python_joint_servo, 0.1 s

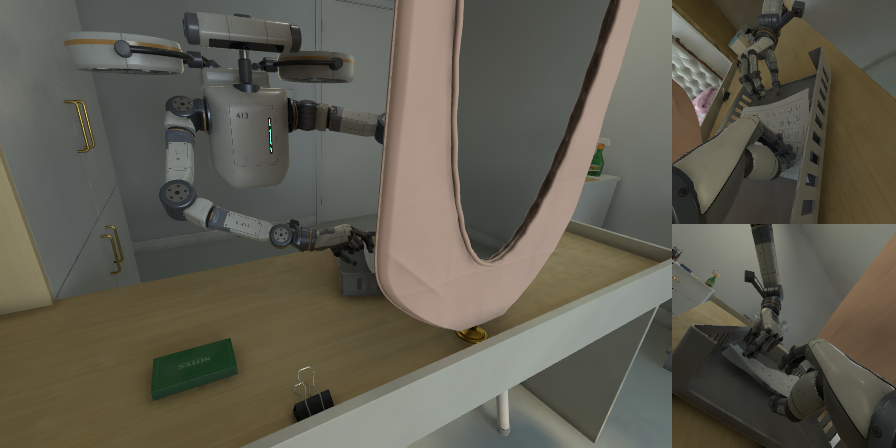R joints 44 13 -84 73 15 10 32, 429 188 50, 25 65 -71, 24 67 70, 41, tips 15 19 124, 23 75 125, 6 75 126, -10 41 65, -22 40 59. L joints 79 62 -119 61 -26 59 69, 420 339 19, 2 -5 -100, -22 97 -5, 0, tips 16 -43 124, 25 -48 125, 7 -48 126, -10 -43 56, -22 -42 51. Torso joints 552. Camera 1089 -229 438, -83 43 -36, 45 89 2
right.servo_j([0.774, 0.234, -1.468, 1.282, 0.257, 0.169, 0.552])
right.gripper.move(0.041)
right.move_thumb(0.015, 0.019, 0.124)
right.move_index(0.023, 0.075, 0.125)
right.move_middle(0.006, 0.075, 0.126)
right.move_ring(-0.010, 0.041, 0.065)
right.move_little(-0.022, 0.040, 0.059)
left.servo_j([1.377, 1.084, -2.073, 1.060, -0.446, 1.024, 1.213])
left.gripper.move(0.000)
left.move_thumb(0.016, -0.043, 0.124)
left.move_index(0.025, -0.048, 0.125)
left.move_middle(0.007, -0.048, 0.126)
left.move_ring(-0.010, -0.043, 0.056)
left.move_little(-0.022, -0.042, 0.051)
torso.move(0.552)

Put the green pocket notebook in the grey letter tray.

right.servo_j([0.780, 0.320, -1.471, 1.402, 0.266, 0.125, 0.564])
right.gripper.move(0.042)
right.move_middle(0.006, 0.076, 0.126)
right.move_little(-0.021, 0.040, 0.060)
left.servo_j([1.369, 1.081, -2.075, 1.051, -0.445, 1.025, 1.209])
left.move_thumb(0.016, -0.054, 0.120)
left.move_index(0.022, -0.042, 0.122)
left.move_middle(0.006, -0.042, 0.122)
